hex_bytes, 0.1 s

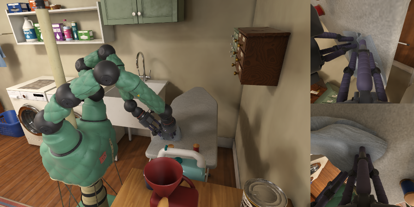R 71 642 930, 18 89 43, 81 12 -58, 16. L 4 626 943, 69 72 -8, -72 69 -6, 30. Camera 1544, -2 42 91, 100 5 0

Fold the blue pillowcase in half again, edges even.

800800800800800800D548007FA78A800800800AA0
